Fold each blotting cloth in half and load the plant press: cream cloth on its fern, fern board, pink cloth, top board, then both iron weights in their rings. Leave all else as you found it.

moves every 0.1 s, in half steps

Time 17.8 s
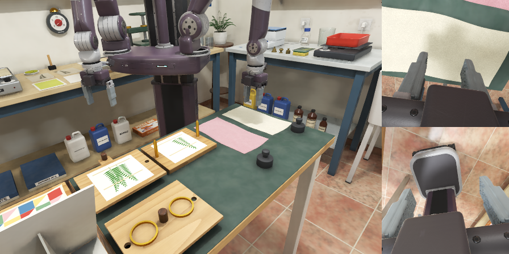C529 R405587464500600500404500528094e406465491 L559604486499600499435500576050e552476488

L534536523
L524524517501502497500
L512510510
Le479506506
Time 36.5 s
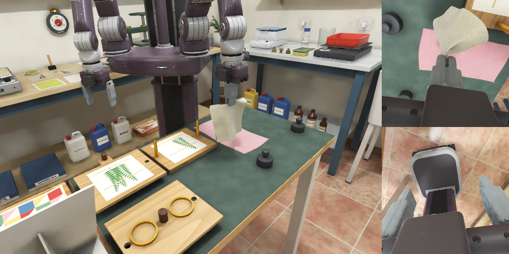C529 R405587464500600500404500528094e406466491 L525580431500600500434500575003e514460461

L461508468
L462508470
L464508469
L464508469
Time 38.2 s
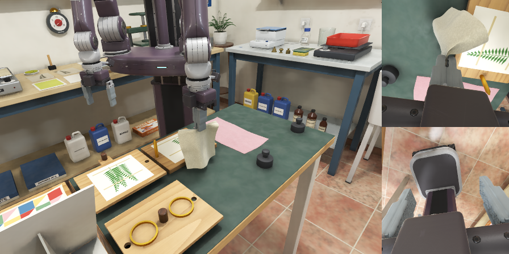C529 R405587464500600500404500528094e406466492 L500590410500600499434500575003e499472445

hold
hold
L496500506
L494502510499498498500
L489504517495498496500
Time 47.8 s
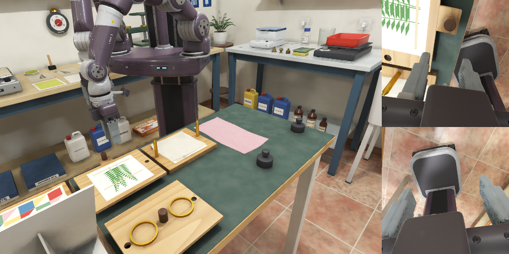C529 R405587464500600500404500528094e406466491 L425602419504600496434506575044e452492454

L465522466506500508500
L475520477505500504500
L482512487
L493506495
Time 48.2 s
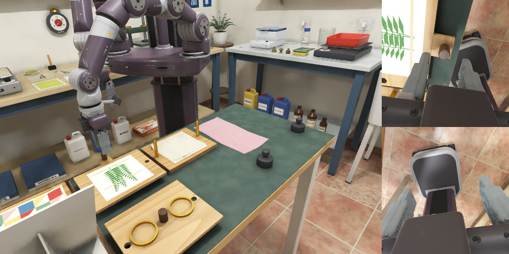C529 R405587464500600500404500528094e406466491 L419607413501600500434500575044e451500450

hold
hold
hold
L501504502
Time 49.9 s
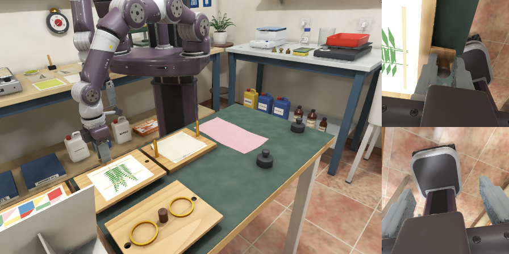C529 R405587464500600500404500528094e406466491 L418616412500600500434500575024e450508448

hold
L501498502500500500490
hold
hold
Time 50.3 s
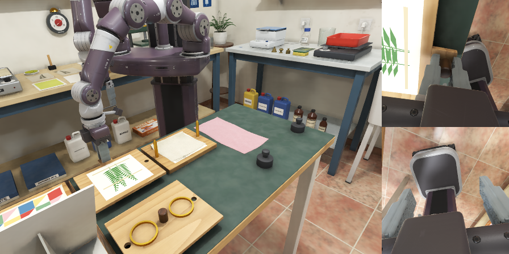C529 R405587464500600500404500528094e406466491 L418616412500600500434500575018e450508448

hold
L503500501500500500491
L503500501500500500491
L503500501500500500491
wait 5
L501496502
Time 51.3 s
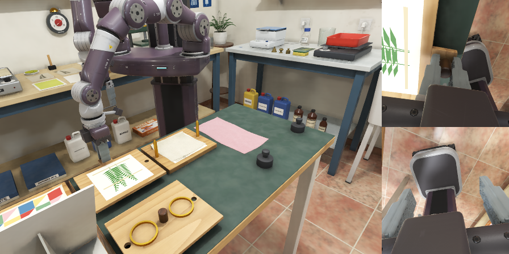C529 R405587464500600500404500528094e406466491 L419616412500600500434500575017e450508448

L501490502
L501482502
L500476500497500499500
L501472502
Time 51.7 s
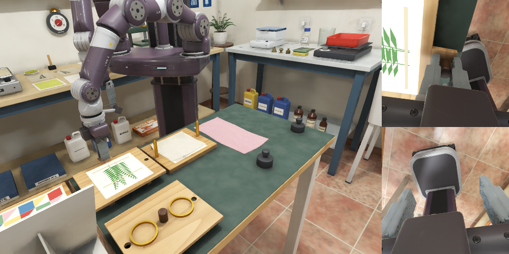C529 R405587464500600500404500528094e406466491 L418613412499600500434499575017e450505449

L501470506
L501474506
L502478504
L501484502
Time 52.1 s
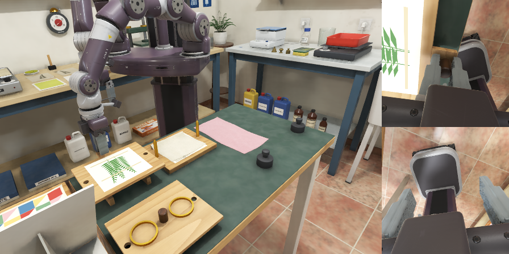C529 R405587464500600500404500528094e406466491 L418608413500600500434500575017e451501450

L501488502
L503492501
hold
hold
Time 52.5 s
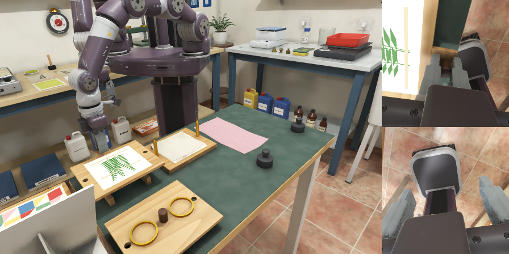C529 R405587464500600500404500528094e406466491 L418607413500600500434500575017e451500450

L501496502496500497500
hold
hold
L504486503
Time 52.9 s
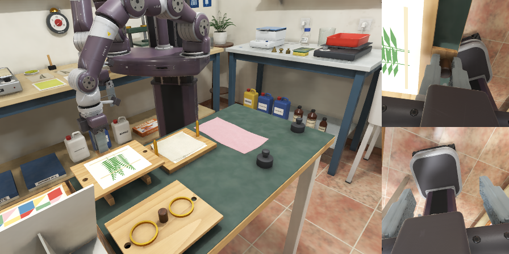C529 R405587464500600500404500528094e406466491 L418607413500600499434501575017e450500450

L507472505
L512458510
L517450516
L526456525502500499500
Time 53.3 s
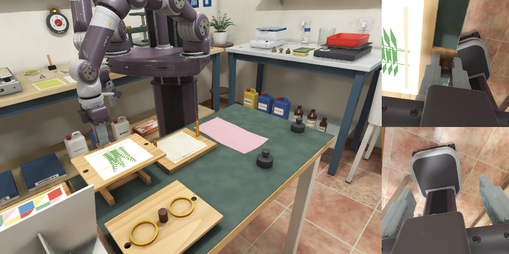C529 R405587464500600500404500528094e406466491 L420599414500600499434501575017e453493453

L533472533
L538484539
L542488543
L542490543
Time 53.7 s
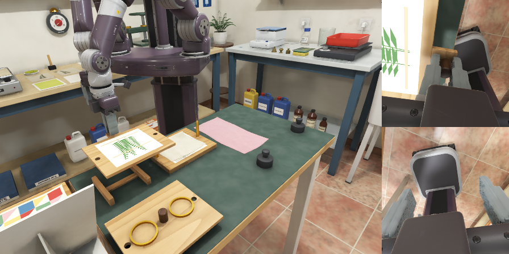C529 R405587464500600500404500528094e406466491 L428595422500600500434500575017e457484457

L541492544
L542496543
L543496541
L543496541
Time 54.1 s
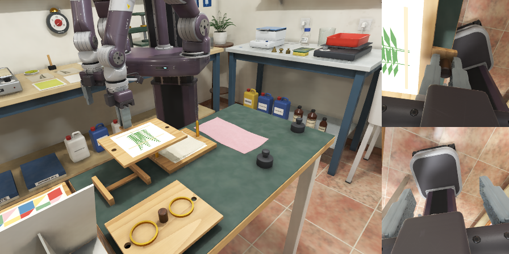C529 R405587464500600500404500528094e406466491 L437594431500600500434500575017e461478460

L543496541
L545498540
L545500540
L546500542
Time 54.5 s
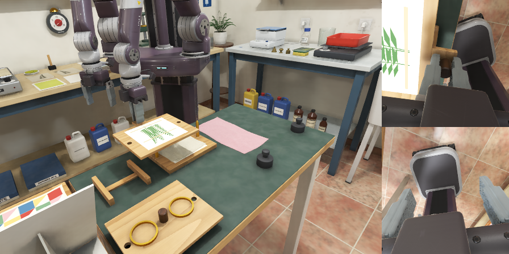C529 R405587464500600500404500528094e406466491 L446595440500600500434500575017e465474463

L546500542
L546500542
L543504541
L539508536
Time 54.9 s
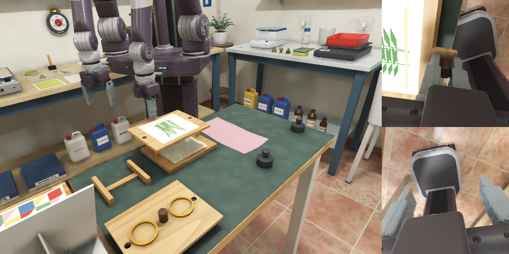C529 R405587464500600500404500528094e406466491 L456596448500600500434500575017e469472466

L532512531
L524510521
L518506513
L511500508
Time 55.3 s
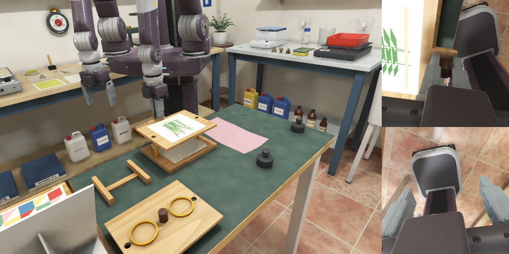C529 R405587464500600500404500528094e406466491 L461598453500600500434500575017e470473465

hold
hold
hold
hold
L499498503
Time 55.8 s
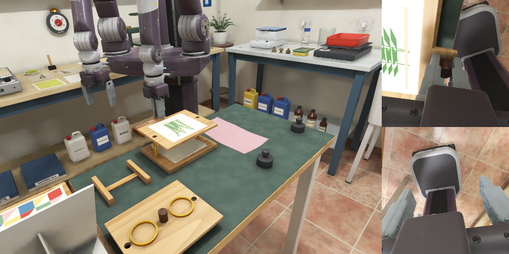C529 R405587464500600500404500528094e406466491 L462598454500600500434500575017e470473465

L497498504
L496500502
L498502501
L500506500
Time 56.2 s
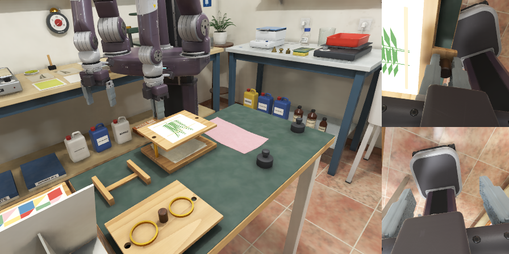C529 R405587464500600500404500528094e406466491 L461599454500600500434500575017e469473465

L500508500
L500508500
L501508502
L500508500
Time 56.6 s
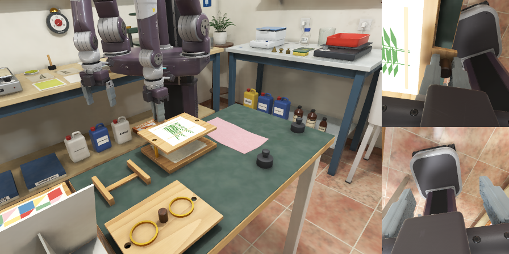C529 R405587464500600500404500528094e406466491 L461602454500600500434500575017e468476464

L500508500
Re499500498 L501506502e504510503
L501506502
L500506500
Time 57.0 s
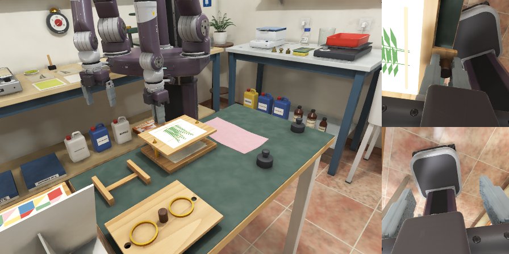C529 R405587464500600500404500528094e406466491 L461605454500600500434500575017e467478463

L500508500
L500506500
L500504500
L497504499
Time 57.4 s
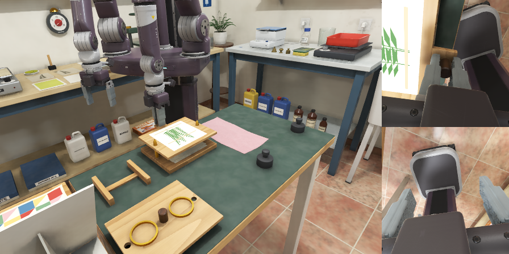C529 R405587464500600500404500528094e406466491 L461607454500600500434500575017e467480462

L497506499
L500506500
L500506500
L500506500
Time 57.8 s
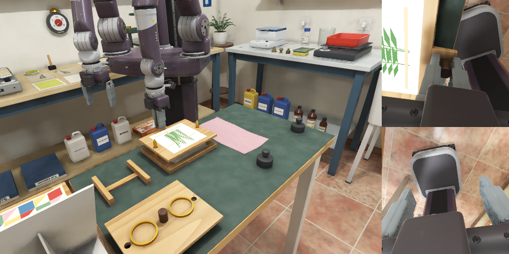C529 R405587464500600500404500528094e406466491 L461610454500600500434500575017e466483461

L499506498
L500506500
L499506498
L499506498
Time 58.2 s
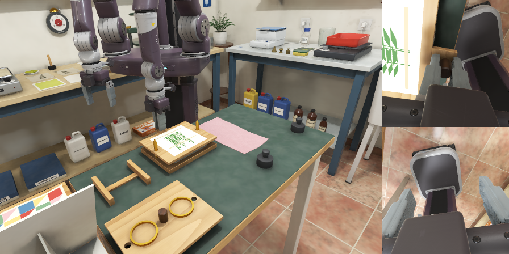C529 R405587464500600500404500528094e406466491 L461612454500600500434500575017e466485461

L499506498
L498506501
L497506499
L499506498
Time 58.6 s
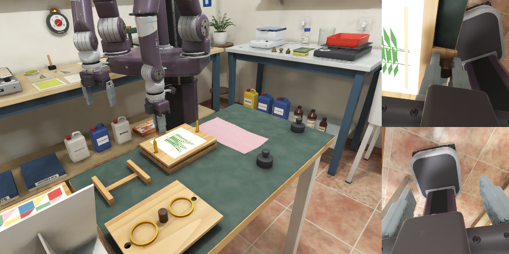C529 R405587464500600500404500528094e406466491 L461615454500600500434500575017e466488461

L500506500
L500506500
L498506501
L501506502
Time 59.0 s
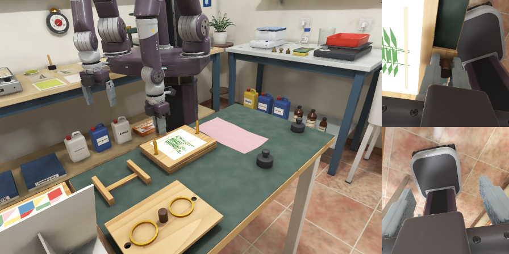C529 R405587464500600500404500528094e406466491 L461616454501600500434501575017e467490462

L501498502
hold
L501498502
hold
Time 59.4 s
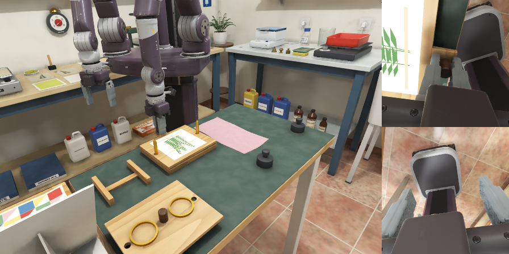C529 R405587464500600500404500528094e406466491 L461616454500600500434500575017e467490462

hold
hold
L500500500500500500514
L500500500500500500509
hold
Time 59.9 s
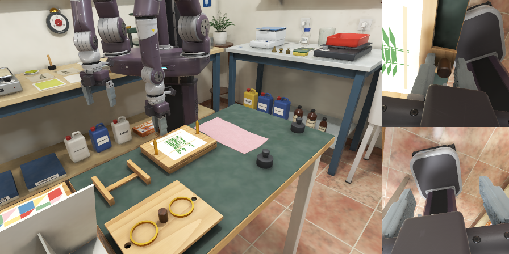C529 R405587464500600500404500528094e406466491 L461616454501600500434500575031e466490462

hold
L501498502500500500514
hold
L501496502
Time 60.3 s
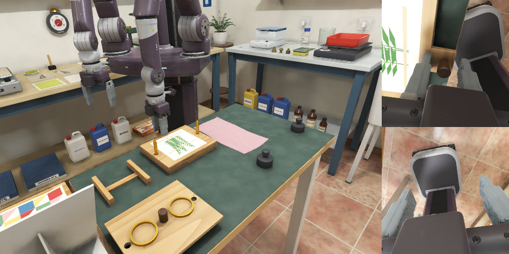C529 R405587464500600500404500528094e406466491 L461616454501600500434500575040e466490462

L500488500
L499480503
L501470502
Re501500502 L500464500e495464491
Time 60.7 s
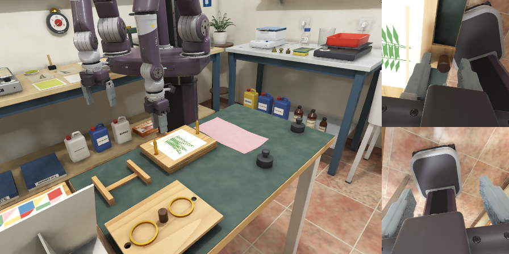C529 R405587464500600500404500528094e406466491 L461612454501600500434500575040e466486462

L501476502
L501492502
hold
hold
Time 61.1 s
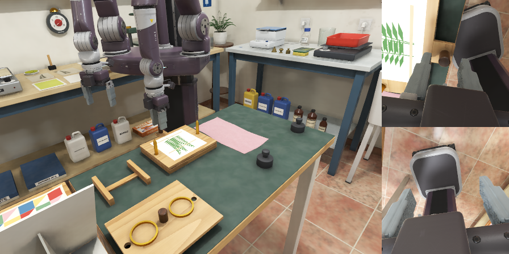C529 R405587464500600500404500528094e406466491 L461609454501600500434500575040e466483461

L504486500
L508472498
L519460497499500503500
L530452493
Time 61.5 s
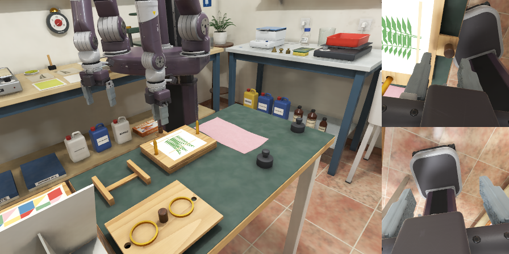C529 R405587464500600500404500528094e406466491 L464602453500600499434500575040e468477461

L547460491
L560474490
L566482489
L567486490499502498500
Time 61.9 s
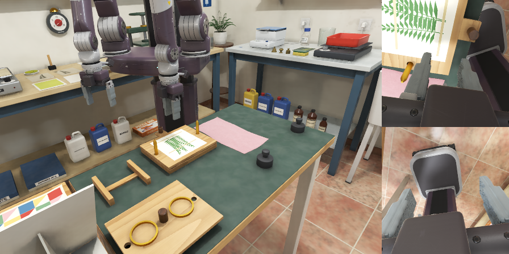C529 R405587464500600500404500528094e406466491 L476597451499600500434499575040e478471457

L569488494499502498500
L570490496
L570492496
L566494498
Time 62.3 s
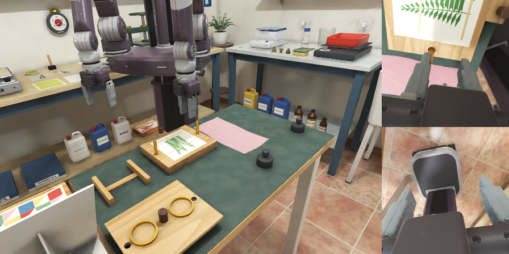C529 R405587464500600500404500528094e406466491 L491596450499600499435499576040e491470457

L566498502
L568502506501502497500
L568504510
L567506513
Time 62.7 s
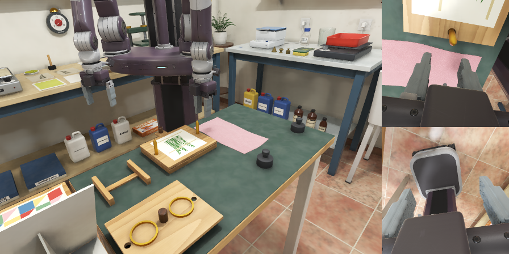C529 R405587464500600500404500528094e406466491 L505597451499600500435499576040e503471458

L567508513499500498500
L566512515
L564518519
L562522520499502498500
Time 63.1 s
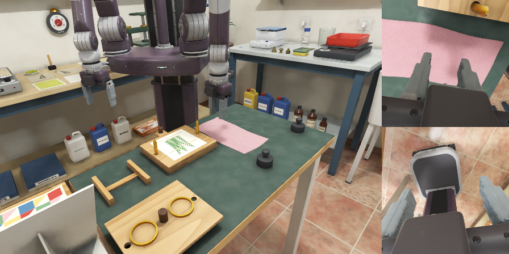C529 R405587464500600500404500528094e406466491 L519601455498600500436499576040e516474461

L554532522
L544540520
L532542519
L523540515
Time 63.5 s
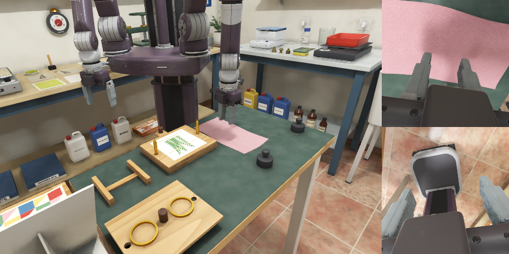C529 R405587464500600500404500528094e406466491 L528610459498600499436499577040e524482465

L514534511
L509524509501500497500
hold
L501500502
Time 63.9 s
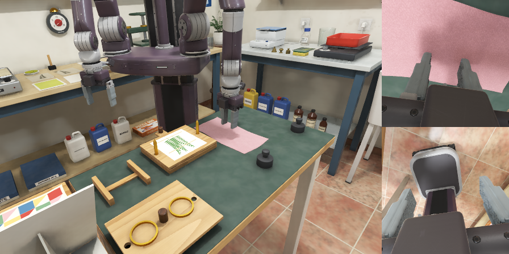C529 R405587464500600500404500528094e406466491 L529615460499600500436500577040e525488467

hold
hold
L499504503
L498510501
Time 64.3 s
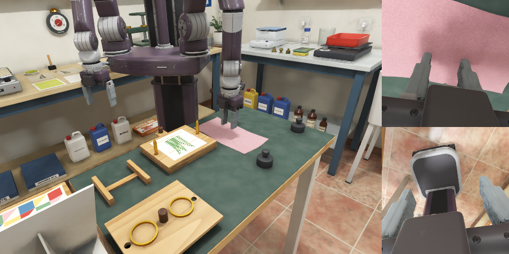C529 R405587464500600500404500528094e406466491 L529616460499600500436500577040e525489467

L498516501
L497522504499502498500
L499522503
L498518501
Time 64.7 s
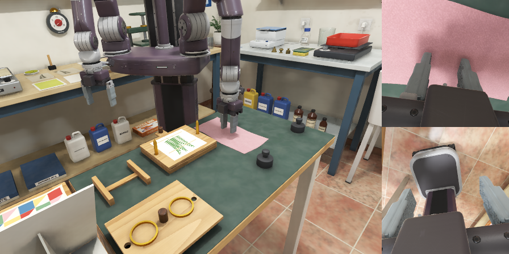C529 R405587464500600500404500528094e406466491 L529621460500600500437500578040e524494468

L498514501
L500508500
hold
hold
hold
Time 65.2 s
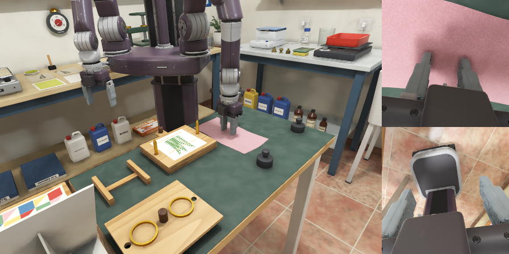C529 R405587464500600500404500528094e406466491 L529622460500600500437500578040e524496468

hold
hold
L498502501
hold
L499502503
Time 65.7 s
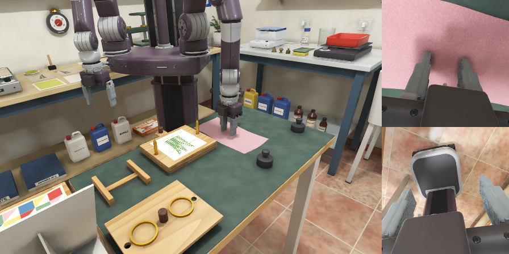C529 R405587464500600500404500528094e406466491 L529623460500600500437501578040e524496468

L499504503
hold
L499502503
L500502500
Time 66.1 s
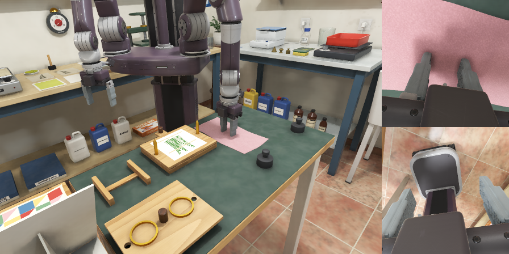C529 R405587464500600500404500528094e406466491 L529624460500600500437500578040e524497468

L500504500500500500496
L501504502500500500493
hold
L500502500
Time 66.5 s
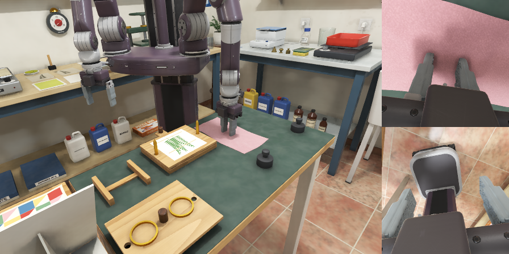C529 R405587464500600500404500528094e406466491 L529624460500600500437500578034e524497467

L500502500500500500497
hold
L500502500500500500495
hold
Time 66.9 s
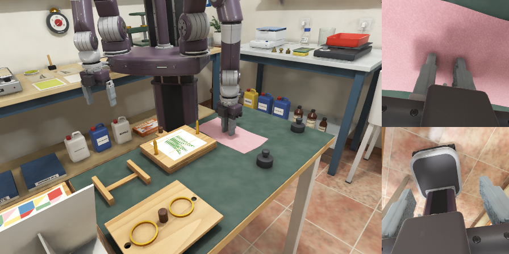C529 R405587464500600500404500528094e406466491 L529624460500600500437500577027e524497467

L501504502499500498496
hold
L500502500500500500494
L500502500
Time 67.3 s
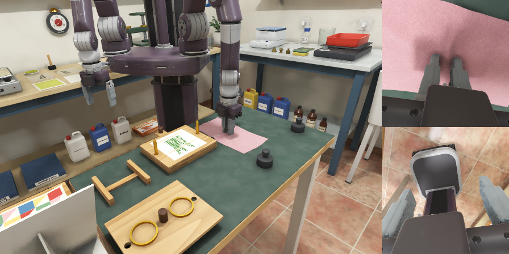C529 R405587464500600500404500528094e406466491 L529624460500600500437500577018e524497468

L502502499500500500497
hold
L500502500500500500494
hold
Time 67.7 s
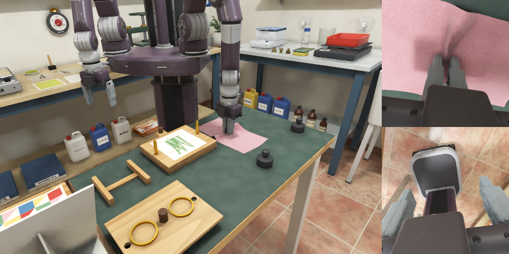C529 R405587464500600500404500528094e406466491 L529624460500600500437500577011e524497467

L500502500499500498497
hold
L500502500498500501497
hold
